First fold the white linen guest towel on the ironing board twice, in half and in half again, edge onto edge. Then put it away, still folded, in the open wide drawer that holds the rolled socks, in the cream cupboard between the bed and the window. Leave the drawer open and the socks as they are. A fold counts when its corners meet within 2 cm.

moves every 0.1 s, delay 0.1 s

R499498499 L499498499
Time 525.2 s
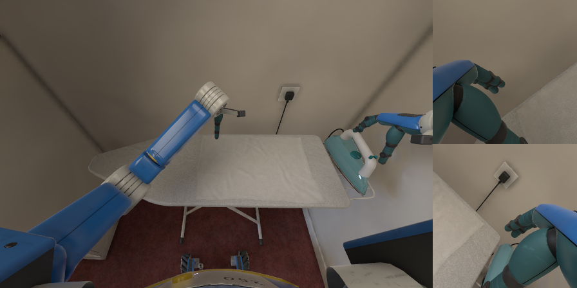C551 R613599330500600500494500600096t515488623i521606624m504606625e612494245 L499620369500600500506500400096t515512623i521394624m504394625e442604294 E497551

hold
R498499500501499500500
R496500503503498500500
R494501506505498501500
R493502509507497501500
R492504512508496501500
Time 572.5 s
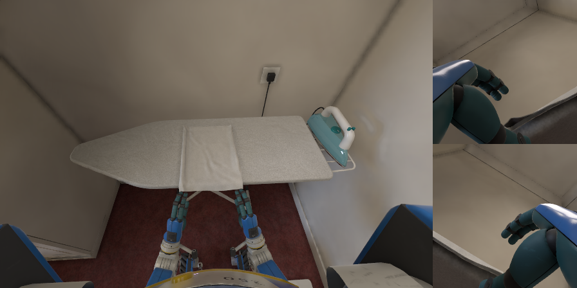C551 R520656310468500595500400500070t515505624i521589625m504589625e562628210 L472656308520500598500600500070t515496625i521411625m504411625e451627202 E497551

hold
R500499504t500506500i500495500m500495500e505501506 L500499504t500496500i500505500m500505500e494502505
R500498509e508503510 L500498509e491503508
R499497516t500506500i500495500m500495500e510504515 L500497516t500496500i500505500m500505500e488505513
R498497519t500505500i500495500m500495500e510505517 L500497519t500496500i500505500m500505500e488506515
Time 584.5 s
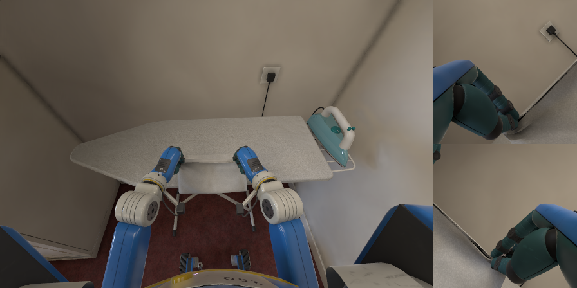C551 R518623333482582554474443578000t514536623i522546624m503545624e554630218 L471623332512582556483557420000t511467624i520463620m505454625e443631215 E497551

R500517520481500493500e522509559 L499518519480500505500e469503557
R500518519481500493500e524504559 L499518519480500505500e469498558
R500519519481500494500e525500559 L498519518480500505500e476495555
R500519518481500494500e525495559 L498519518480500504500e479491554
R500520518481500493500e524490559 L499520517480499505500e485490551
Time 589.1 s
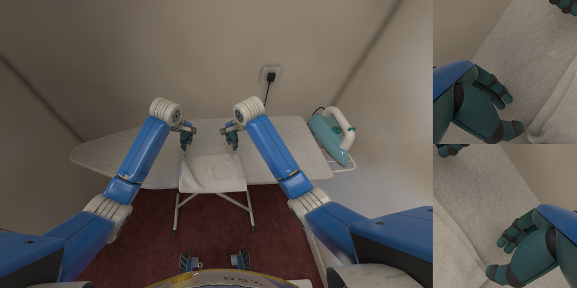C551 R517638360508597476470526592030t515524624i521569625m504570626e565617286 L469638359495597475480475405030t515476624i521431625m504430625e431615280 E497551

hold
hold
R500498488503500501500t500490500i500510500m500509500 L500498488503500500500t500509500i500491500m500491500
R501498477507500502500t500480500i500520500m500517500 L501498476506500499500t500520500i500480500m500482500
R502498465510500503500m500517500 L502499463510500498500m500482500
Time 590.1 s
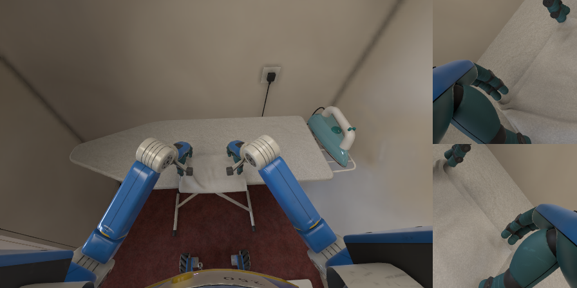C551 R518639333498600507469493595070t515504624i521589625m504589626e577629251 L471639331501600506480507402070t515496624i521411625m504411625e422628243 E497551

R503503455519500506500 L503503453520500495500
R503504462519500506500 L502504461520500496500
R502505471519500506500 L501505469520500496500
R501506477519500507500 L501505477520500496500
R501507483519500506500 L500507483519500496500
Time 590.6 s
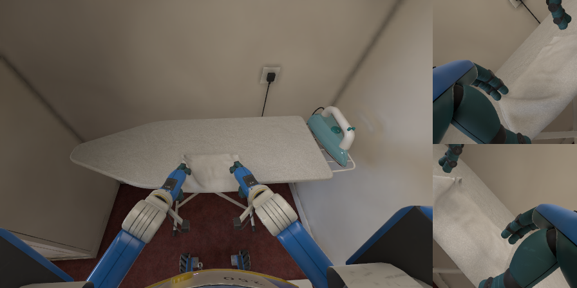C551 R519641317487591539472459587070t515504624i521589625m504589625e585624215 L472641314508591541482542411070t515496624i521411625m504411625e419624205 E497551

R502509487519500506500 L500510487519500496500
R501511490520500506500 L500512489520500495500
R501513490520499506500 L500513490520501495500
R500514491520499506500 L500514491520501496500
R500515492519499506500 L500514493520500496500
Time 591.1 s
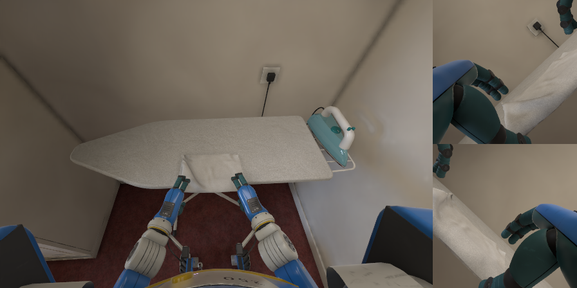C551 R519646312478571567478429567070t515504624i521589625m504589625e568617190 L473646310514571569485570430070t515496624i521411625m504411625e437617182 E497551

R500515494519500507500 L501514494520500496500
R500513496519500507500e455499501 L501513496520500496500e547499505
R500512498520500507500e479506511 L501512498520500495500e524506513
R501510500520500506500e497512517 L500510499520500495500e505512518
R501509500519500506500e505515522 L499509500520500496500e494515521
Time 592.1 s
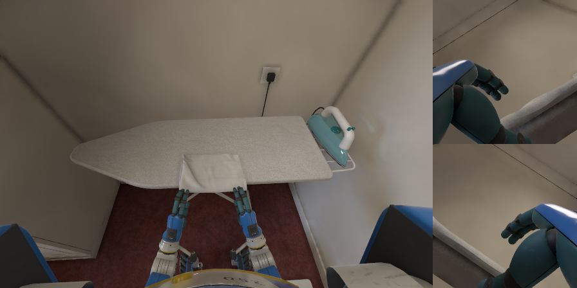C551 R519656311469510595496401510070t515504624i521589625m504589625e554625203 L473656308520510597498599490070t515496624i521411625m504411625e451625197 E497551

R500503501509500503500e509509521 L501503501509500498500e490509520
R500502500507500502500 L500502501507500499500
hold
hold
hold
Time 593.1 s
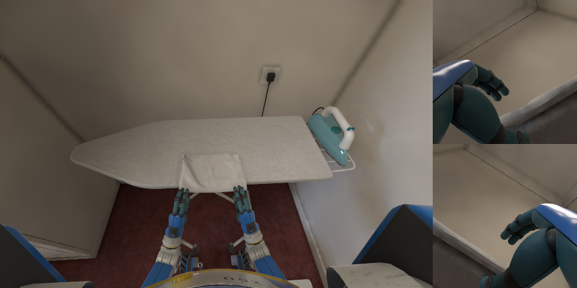C551 R519656316469500595500400500058t515513624i521584625m504587625e560629214 L473656313520500598500600500057t515487624i521417625m504414625e444629207 E497551

R499495517t500497500i500501500m500497500e510504515 L499495517t500504500i500499500m500502500e489503514
R500496511i500501500e507502510 L500496510e492502510
Re504501505 L500498504
R500498501i500501500
hold
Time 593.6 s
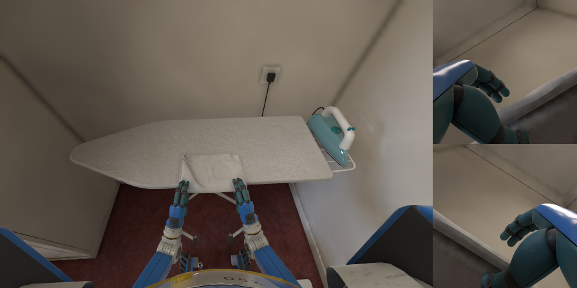C551 R519655321469500595500400500059t515510624i521584625m504584625e563630218 L472655318520500598500600500059t515490625i521416625m504416625e440630211 E497551

Rt500499500
hold
Rt500505500i500495500m500495500 Lt500495500i500505500m500505500
Rt500505500
Ri500495500m500495500 Lt500495500i500505500m500505500
Rt500504500i500495500m500495500 Lt500496500i500505500m500505500
Rt500504500i500495500m500495500 Lt500496500i500505500m500505500
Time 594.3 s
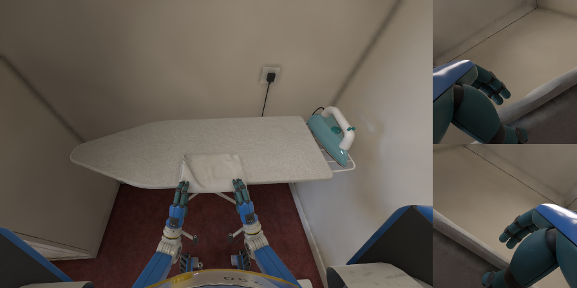C551 R519655321469500595500400500049t515515624i521578626m504578625e563630219 L472655318520500598500600500048t515485625i521422625m504422625e440630211 E497551

Rt500504500i500495500m500495500 Lt500496500i500505500m500505500
Rt500504500i500494500m500495500 Lt500496500i500505500m500505500
Rt500504500i500495500m500496500 Lt500496500i500505500m500505500
Rt500504500i500494500m500496500 Lt500496500i500505500m500505500
Rt500504500i500494500m500496500 Lt500496500i500505500m500505500
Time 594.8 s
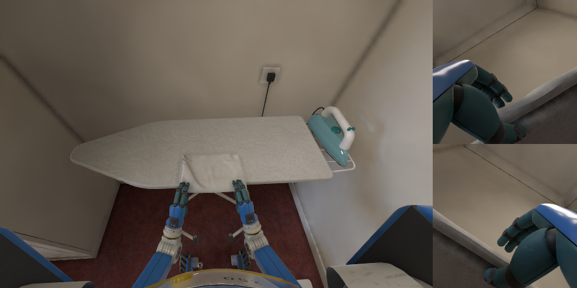C551 R519655321469500595500400500036t515520625i521570626m505571625e563630218 L472655318520500598500600500035t516480625i521430625m504430625e440630211 E497551

Rt500499500i500494500m500496500 Lt499500500i500505500m500505500
Rt500499500i500494500m500496501 Li500505500m500505500
Ri500494500m500496501 Li500505500m500505500
Ri500494500m500495500 Li500505500m500505500
Ri500494500m500494500 Li500505500m500505500
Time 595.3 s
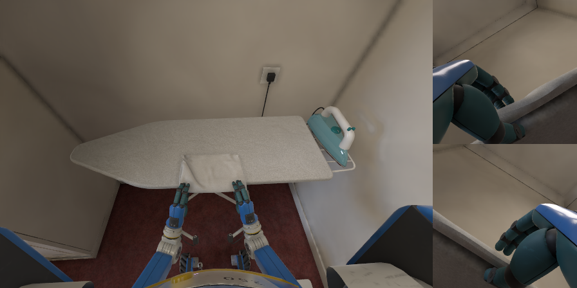C551 R519655321469500595500400500028t515519625i521561626m505564626e563630219 L472655318520500598500600500028t515480625i521438625m504437625e440630211 E497551

Ri500494500m500494500 Li500505500m500505500
Ri500494500m500494500 Li500505500m500505500
Ri500493500m500494500 Li500506500m500505500
Ri500493499m500494499 Li500506500m500505500
Ri500493498m500494499 Li500506500m500505500
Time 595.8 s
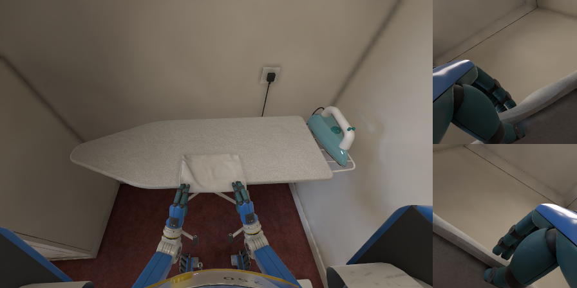C551 R519654321469500595500400500020t515519625i521552626m505556626e563630219 L472655318520500598500600500020t515480625i521446626m504444626e440630211 E497551

Rm500494499 Li500506499m500506500
Rm500494500 Li500506498m500507499
R500500500m500493499 Lm500508499
Rt500510499m500496498 Lt501488498i500505498m500505497
Rt501523495i499491496m500492495 Lt501486498i500504499
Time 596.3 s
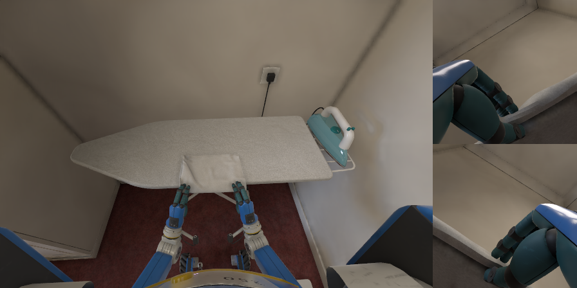C551 R519654321469500595500400499016t515519625i521548624m504553627e563630219 L472654319520500598500600500015t515480625i521452624m503448627e440630212 E497551

Rt502533490i498484492m500489493 Lt501487498i499505499m501505497
Rt503530489i498482491m501487493 Lt500491498i499505498m501506497
Rm501487494 Lt500492498i499507497m501507497
Ri497481490 Lt500491498i499508497m501508497
Rt503527489m498488495 Lt501490498
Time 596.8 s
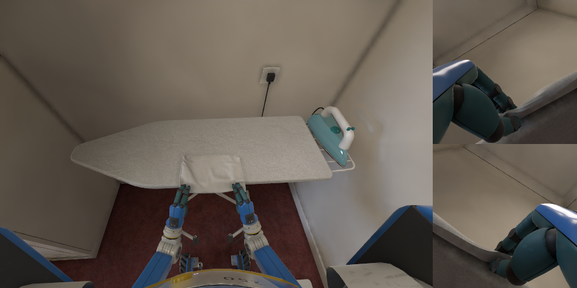C551 R519654321469499595500400499000t516532623i521546624m507548625e563630219 L472654319520500598500600500002t515469623i521454624m504449626e440630212 E497551

Rt503528488 Lt501489497i499509496m500508497
Lt501487496i499509496m500509496
Rm498488494 Lt501486496
Rt503529489 Lt502484496i499510496m501509496
R500498504t503529488 L499498503t502483495i500511495
R501493504498500500500t503529488e507499495 L499493503498500500500i500512494m502510495e493499495
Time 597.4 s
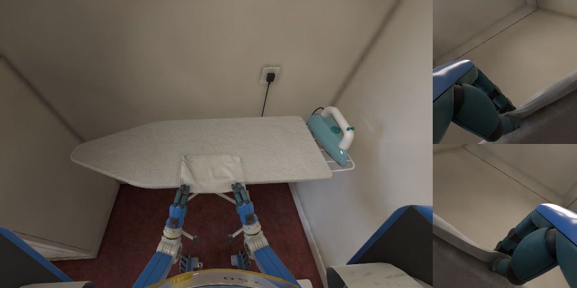C551 R518654321469499595500400499000t515533623i521546624m504547626e563630219 L472654319520499598500600501001t514468623i519453624m503451626e440630212 E497551

R502485505496500499500t503529488e514497491 L499485504496500500500t503482494i500514494e487497490
R501476505495500499500e519494488 L500476505495500501500t502481493e482494486
R500465505493500498500e522492485 L500465505493500501500t502480493i497514493e480492483
R499457505492500498500e519491481 L500456506492501502500t502478492i497514493m499507496
R499450509491500497500e511491479 L500450508490501502500t502477492
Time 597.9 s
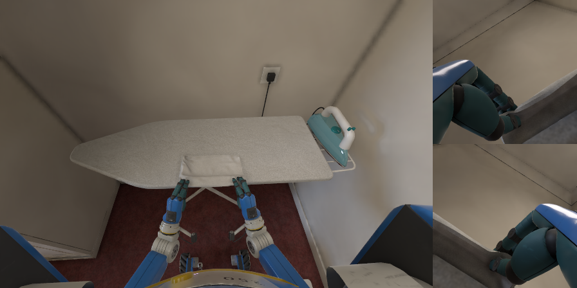C551 R519643323469508595497400508000t515533623i521546624m503545625e570628213 L472643320520509598499600491000t516468624i521454624m506454625e434628205 E497551

R499445513489500497500 L500445513489500502500t502477491i498516492m499508495
R500443515489500496500 L499444515489500502500t502476491i498517491
R500445515489500496500 L499445516489500503500t503475490i498518491
R500453514490500497500 L499453513490500503500t503474489m501508495
R500460512491500498500 L499460511491500502500t503473489i497519490
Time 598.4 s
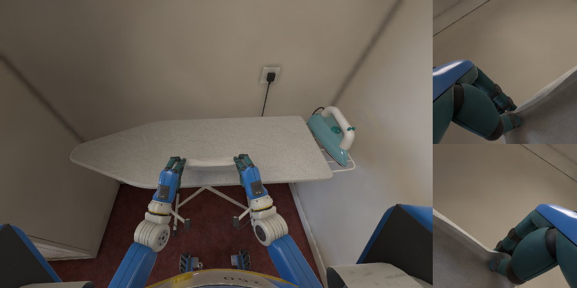C551 R518615330470530591491405528000t515533623i521546624m503545625e569625205 L472615328520530593494595471000t515467624i521454624m504456624e435625198 E497551

R500469509494500498500 L499469509493500501500t503472488i497519490
R500476506496500498500 L500476507495500501500t502475491i497516492m500507496
R500485504497500499500 L500486504t501483494i498511494m499505497
L500493501t501487496i498509496m499503498
Li498509496
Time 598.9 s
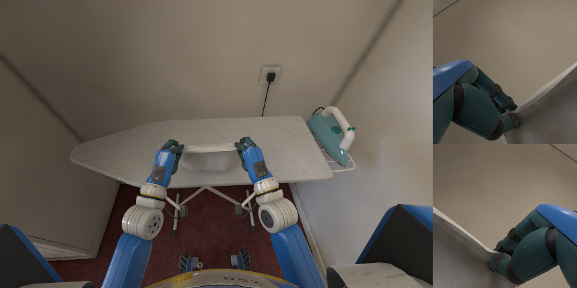C551 R518605333471538588488407536000t515533623i521546624m503545625e563627207 L472605331519538591492593463000t516467624i522453625m504455625e441627200 E497551

hold
hold
hold
hold
hold
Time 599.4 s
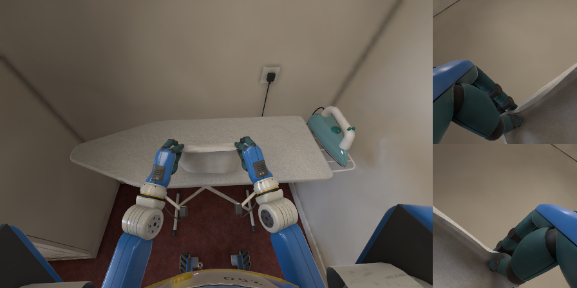C551 R518605333471537588489407536000t515533623i521546624m503545625e563627207 L472605331519537591492593464000t516467624i522453624m504455624e441627200 E497551

hold
hold
hold
hold
hold
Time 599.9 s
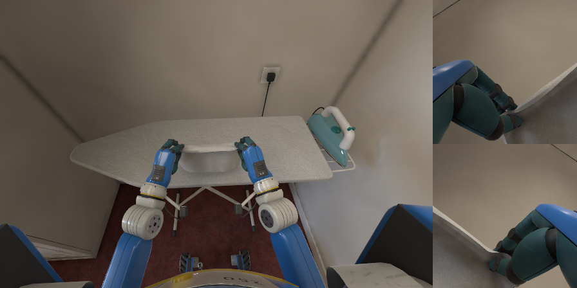C551 R518605333471537588489407536000t515533623i521546624m503545625e563627207 L472605331519537591492593464000t516467624i522453624m504455624e441627200 E497551

hold
hold
hold
hold
hold
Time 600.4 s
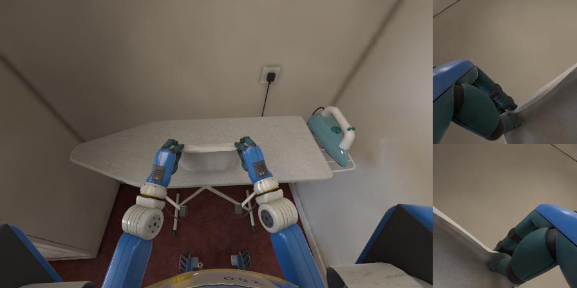C551 R518605333471537588489407536000t515533623i521546624m503545625e563627207 L472605331519537591492593464000t516467624i522453624m504455624e441627200 E497551

hold
hold
hold
E505499
E523494
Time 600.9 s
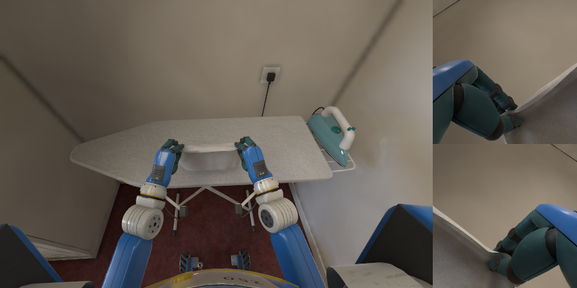C551 R518605333471537588489407536000t515533623i521546624m503545625e563627207 L472605331520537591492593464000t516467624i522453624m504455624e441627201 E497551

E551487
E583479
E614471
E638465
E654462
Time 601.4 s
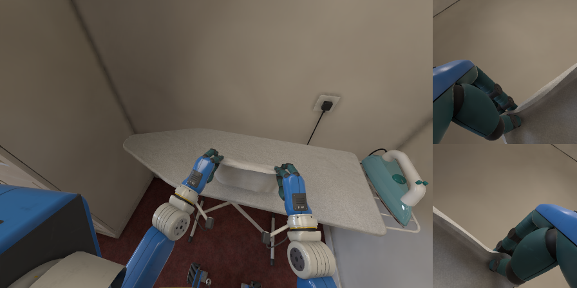C545 R561607315512537592505407537000t515533623i521546624m503545625e547629182 L518607332557537574478593470000t516467624i522453624m504455624e434629228 E523544

E660460
E656461
E643464
E621470
E592477
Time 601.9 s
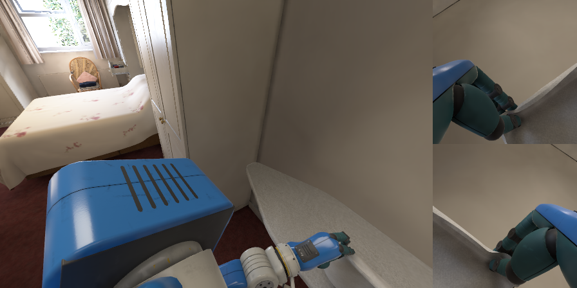C533 R605612244574537556530407522000t515533623i521546624m503545625e500634161 L587612287592537511463593495000t516467624i522453624m504455624e454634275 E568533

L499499500 E558485
hold
hold
hold
hold
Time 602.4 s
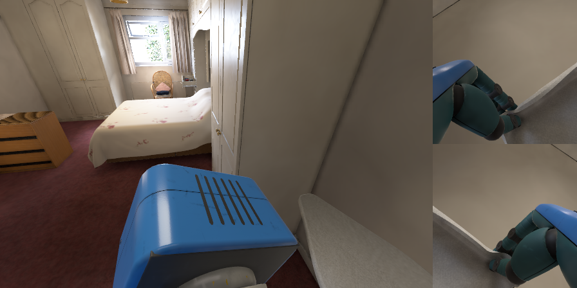C530 R606613223584537540534407516000t515533623i521546624m503545625e487635163 L598613269592537492463593503000t516467624i522453624m504455624e465635283 E580530

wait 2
E499500
E489502
E466507
E435513
E403518
E375523
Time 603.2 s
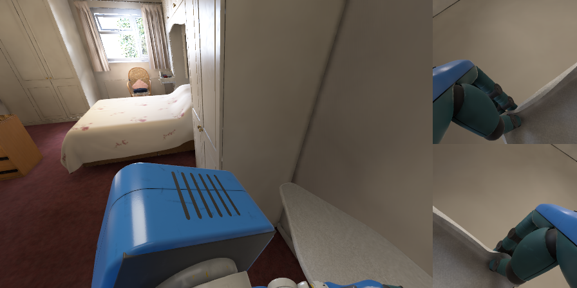C533 R604612246573537557530407523000t515533623i521546624m503545625e501634161 L586612289592537512463593495000t516467624i522453624m504455624e453634274 E567532

E355527
E344529
E342530
E351528
E370525
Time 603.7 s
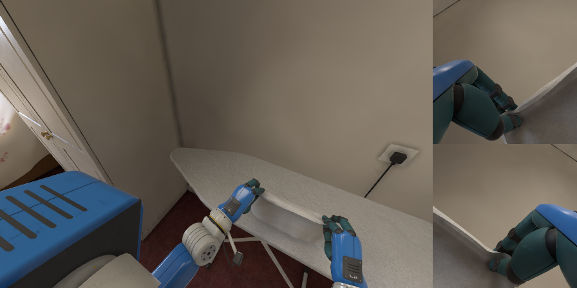C541 R560609315510537592504407537000t515533623i521546624m503545625e548630182 L516609332556537574478593470000t516467624i522453624m504455624e434630226 E522541

E397519
E432513
hold
hold
hold
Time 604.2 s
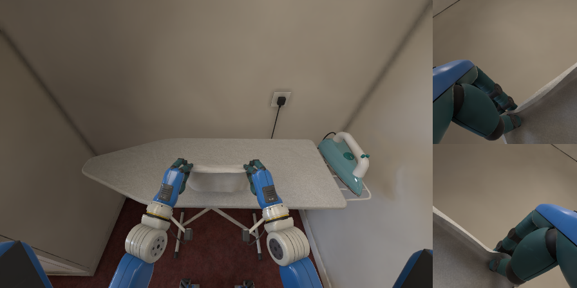C545 R524607331476537589491407536000t515533623i521546624m503545625e562629203 L477607331524537590490593464000t516467624i522453624m504455624e439629203 E500545

hold
hold
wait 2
B500504501
B500514504
B500528508
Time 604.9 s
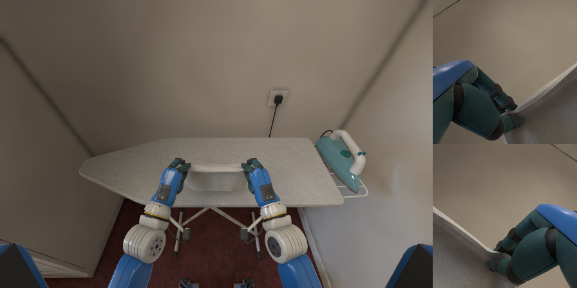C545 R522607331475537589491407536000t515533623i521546624m503545625e560629203 L476607331524537590490593464000t516467624i522453624m504455624e437629202 E500545

B500541511
B500552514
B501559516
B501562517
B500560517
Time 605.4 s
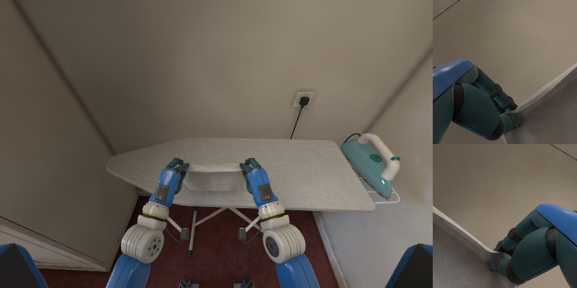C545 R522607331475537589490407536000t515533623i521546624m503545625e560629203 L476607331524537590491593464000t516467624i522453624m504455624e438629202 E500545

B500554516
B500546513
B500534510
B500520506
L507498499500499501500
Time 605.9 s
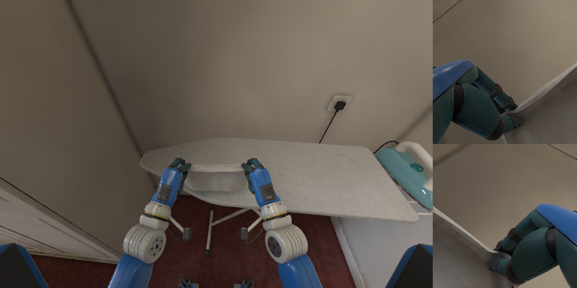C545 R525607331476538589490407536000t515533623i521546624m503545625e566629203 L478607331524537590491593464000t516467624i522453624m504455624e444629202 E500545

B500502504
B501504509
B502507514
R494498499500500499500 L494500500 B502510519
B502512525
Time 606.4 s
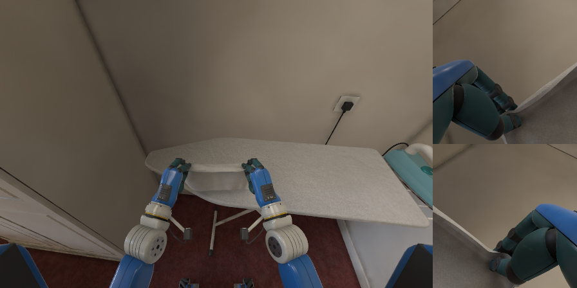C545 R522607331475537589491407536000t515533623i521546624m503545625e560629203 L476607331523537590490593464000t516467624i522453624m504455624e438629202 E500545

B502515530
R498499499 B503517535
B503519540
B504520544
B504523549
